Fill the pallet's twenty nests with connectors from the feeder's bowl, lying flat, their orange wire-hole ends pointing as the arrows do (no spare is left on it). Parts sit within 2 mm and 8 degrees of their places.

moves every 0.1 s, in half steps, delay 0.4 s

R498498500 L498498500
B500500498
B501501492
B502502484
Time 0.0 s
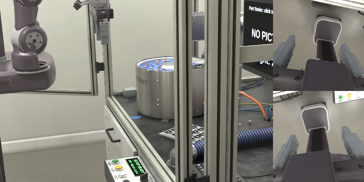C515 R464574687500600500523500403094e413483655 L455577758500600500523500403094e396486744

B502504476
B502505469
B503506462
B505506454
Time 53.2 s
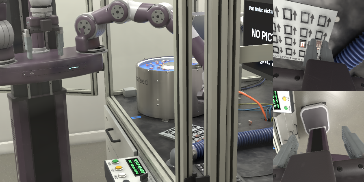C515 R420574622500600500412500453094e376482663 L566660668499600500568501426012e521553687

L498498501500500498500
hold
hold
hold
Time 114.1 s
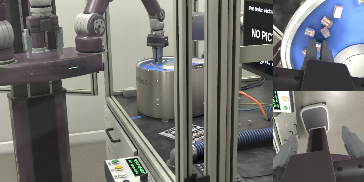C515 R420574623500600500412500453094e376483663 L522618793500600500583500445012e489511759

L505442446
L509460422500502500500
L512482406
L514498398498504501500
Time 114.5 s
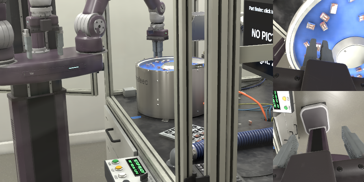C515 R420574623500600500412500453094e376483663 L523607790500600500583500445012e486505754

L517504397
L515504397498506500500
L513504396498506500500
L510504398498506500500
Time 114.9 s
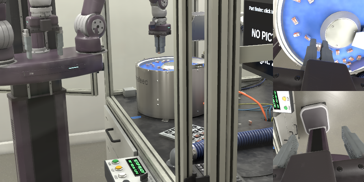C515 R420574623500600500412500453094e376483663 L526603773500600501583501444012e485498742

L510504398498506500500
L510504398498506500500
L510506398496506499500
L512506398496506499500
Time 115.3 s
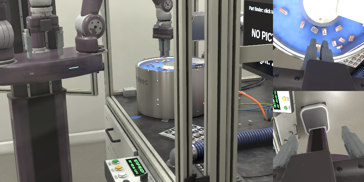C515 R420574623500600500412500453094e376483663 L529605751500600501580501440012e486496732

L512508398498506500500
L512512398498506500500
L512518398498506500500
L512524400498506500500
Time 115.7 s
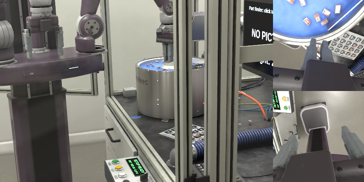C515 R420574623500600500412500453094e376483663 L532606726500600501577501436012e487496722

L511530402496506499500
L513538404496506499500
L511546410498506500500
L510556416498506500500
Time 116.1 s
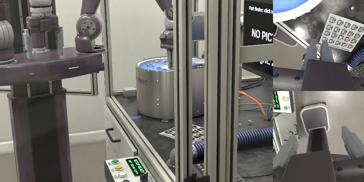C515 R420574622500600500412500453094e376483663 L535610708499600502575501433012e491499712

L509564422498506500500
Re500502500 L506576432498506500500e544556447
L504586441497506497500
L503590451497504497500
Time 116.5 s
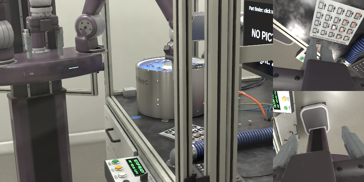C515 R420574622500600500412500453094e376483663 L538620688499600501572501430012e499506701

L505590462499504498500
L504592474
L502592484
L500582492
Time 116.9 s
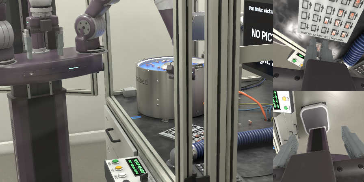C515 R420574622500600500412500453094e376483663 L539638675499600501569501428012e507520690

L499566498
L498546500
L496530501
L496514501
